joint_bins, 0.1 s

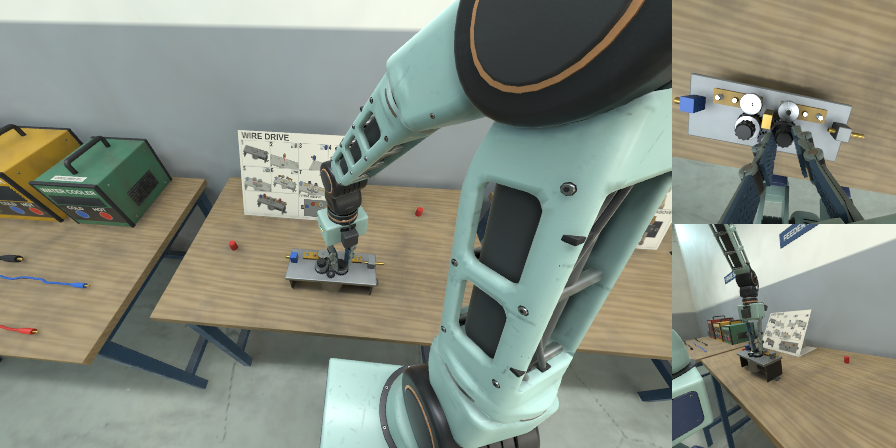R joints -17 14 11 130 -5 37 4, 344 163 134, -1 0 -100, 46 -89 0, 25. Torso joints 380. Base. Camera -3 143 692, 64 6 -76, 10 -100 0

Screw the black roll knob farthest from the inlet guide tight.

126 128 126 128 130 128 140 36 128 128 128 128
